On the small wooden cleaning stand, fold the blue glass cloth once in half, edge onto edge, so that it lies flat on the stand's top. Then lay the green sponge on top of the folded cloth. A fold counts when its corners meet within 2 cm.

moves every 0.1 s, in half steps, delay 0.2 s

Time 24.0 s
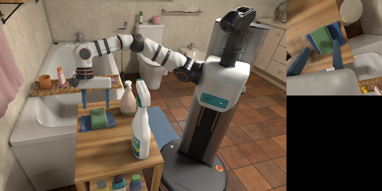C534 R447610390501595468402494481080e496560452

hold
hold
hold
hold
hold
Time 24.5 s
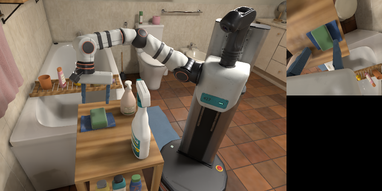C534 R447606390495596474402490481080e498557450

R502498501
hold
hold
hold
hold
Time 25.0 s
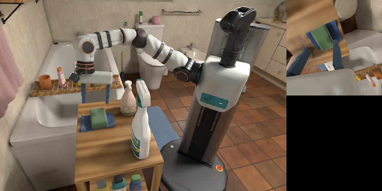C534 R447606390495596474402490481080e498557450

hold
hold
hold
hold
hold
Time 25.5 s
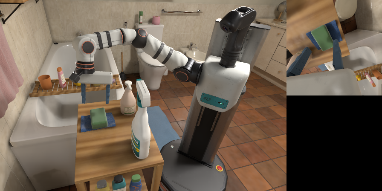C534 R447606390495596474402490481080e498557450

done
